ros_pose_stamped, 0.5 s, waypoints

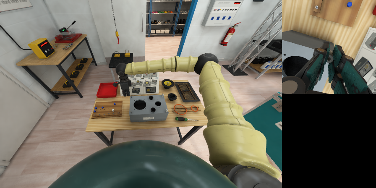R 664 66 199, 0 0 -100, 100 -1 0, 10. Base. Head -5 48. Camera 129 -8 781, 67 -6 -74, -9 -100 0
pose: {position: {x: 0.6635, y: 0.0664, z: 0.1994}, orientation: {x: 0.711, y: 0.703, z: 0.000, w: 0.002}}
gripper: {position: 0.0098}
base: {forward: 0.0000, left: 0.0000, turn_left: 0.000}
head: {pan: -0.087, tilt: 0.839}

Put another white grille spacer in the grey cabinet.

pose: {position: {x: 0.6741, y: 0.0315, z: 0.2097}, orientation: {x: 0.711, y: 0.703, z: -0.003, w: 0.003}}
gripper: {position: 0.0000}
head: {pan: -0.086, tilt: 0.838}
